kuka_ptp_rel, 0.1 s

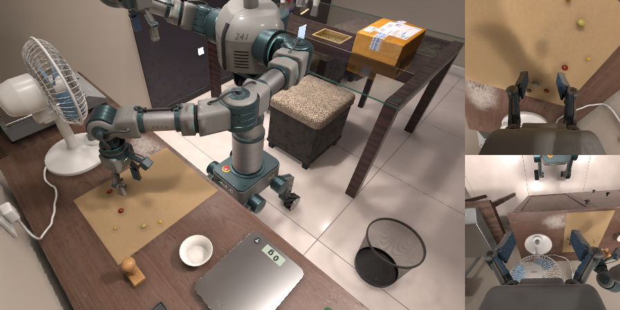R joints 118 35 -67 110 -58 115 -94, 362 -127 340, 0 0 -100, 0 100 0, 96. L joints 97 19 -91 58 91 -90 -30, 645 141 73, 0 0 -100, 93 36 0, 53. Torso joints 280. Base. Camera 785 730 698, -49 -53 -70, -73 68 -1

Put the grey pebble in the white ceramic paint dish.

L: PTP_REL {A1 -0.35, A2 -2.36, A3 0.27, A4 -2.07, A5 -0.32, A6 0.05, A7 -0.01}
